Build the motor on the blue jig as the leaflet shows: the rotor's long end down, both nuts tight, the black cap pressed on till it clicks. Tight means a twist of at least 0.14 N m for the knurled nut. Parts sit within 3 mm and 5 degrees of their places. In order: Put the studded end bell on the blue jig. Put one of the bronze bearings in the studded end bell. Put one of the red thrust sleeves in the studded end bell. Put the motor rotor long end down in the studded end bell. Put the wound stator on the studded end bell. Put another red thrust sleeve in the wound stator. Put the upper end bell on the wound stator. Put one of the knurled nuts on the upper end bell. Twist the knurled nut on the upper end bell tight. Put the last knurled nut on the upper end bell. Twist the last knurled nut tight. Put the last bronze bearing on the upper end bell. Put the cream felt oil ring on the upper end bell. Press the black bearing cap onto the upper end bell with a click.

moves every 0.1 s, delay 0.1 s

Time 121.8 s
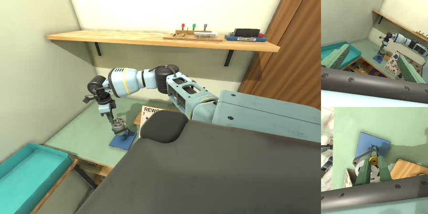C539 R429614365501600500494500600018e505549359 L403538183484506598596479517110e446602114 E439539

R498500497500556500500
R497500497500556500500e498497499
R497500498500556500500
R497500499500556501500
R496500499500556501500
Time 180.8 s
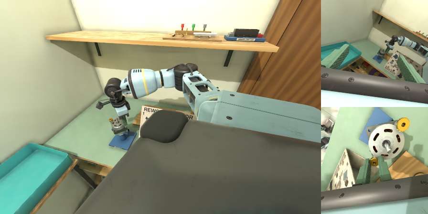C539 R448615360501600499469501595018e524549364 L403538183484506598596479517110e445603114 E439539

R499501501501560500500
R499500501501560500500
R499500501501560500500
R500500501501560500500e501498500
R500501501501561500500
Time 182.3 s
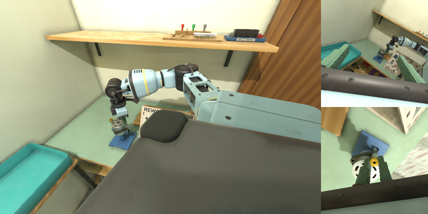C539 R449615360500600500542500409018e525549363 L402539183484506598596479517110e446603114 E439539

hold
R500500499500499500514
R500500499500482500510
R500500499500459500500
R500500500500445500500
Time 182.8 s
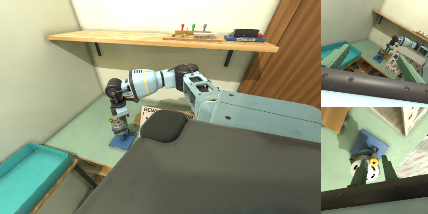C539 R449615360500600500565500424028e525550364 L403539183484506598596479517110e446603114 E439539

R500500501500441500500e499498500
R500500501500441500500
R499500500500440500500
R499501500500440500500
R499500500500441500500e499497500
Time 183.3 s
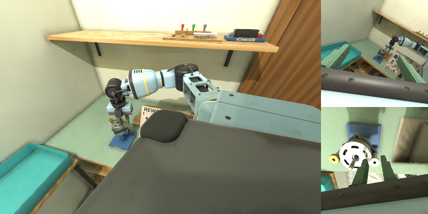C539 R448615360500600500597500524028e525550363 L403539183484506598596479517110e446603114 E439539

R500499500500441500500
R500499500500440500500
R500500500500441500500
R500500501500441500500
R500500501500441500500e500498500
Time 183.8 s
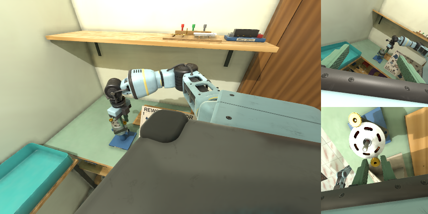C539 R448615360501600500523500597028e524549363 L402539183484506598596479517110e446603114 E439539

R500500500500441500500
R499500500500441500500
R500501500499440500500
R500500500499440500500e500498501
R500500500500441500500
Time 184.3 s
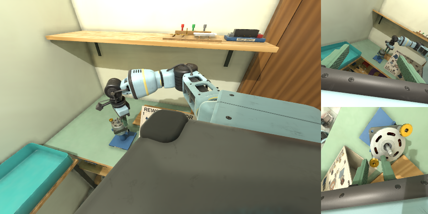C539 R448615360500600500423501564028e524548363 L403538183484506598596479517110e446603114 E439539

R500500500500441500500
R500499500500441500500
R500501500500441500500e500498500
R500500500500441500500
R500500500499441500500
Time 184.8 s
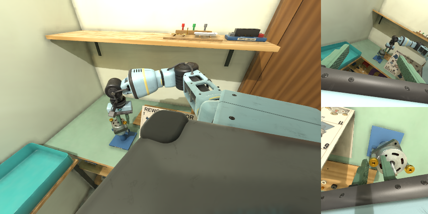C539 R449614359500600500408500461028e525548363 L403538183484506598596479517110e446602114 E439539

R500500500499440500500
R500500500500441500500e500498500
R500500500500442500500
R500500500500458500500
R500500500500482500500
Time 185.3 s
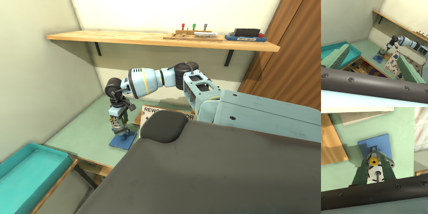C539 R449614360500600500484500401028e525548363 L403538183484506598596479517110e446602114 E439539

hold
R500500500500500500500
hold
R500500500500501500481
R500500500500518500500
R500501500500541500500
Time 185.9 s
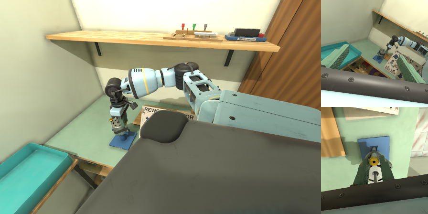C539 R449614360500600500477500403019e525548363 L403538183484506598596479517110e446602114 E439539

R500501500500555500500e500499500
R500501499500559500500
R500501499500560500500
R500501499500559500500
R499501498500559500500e499499500
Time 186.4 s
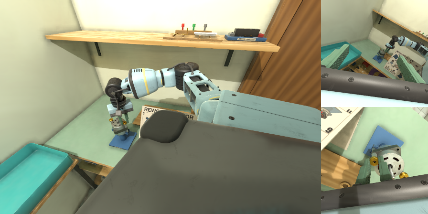C539 R449614360500600500404500473018e525548363 L403538183484506598596479517110e446602114 E439539

R499501498500559500500
R499501498500559500500
R498501498500559500500
R498501498500559501500e499499500
R497501498500559501500
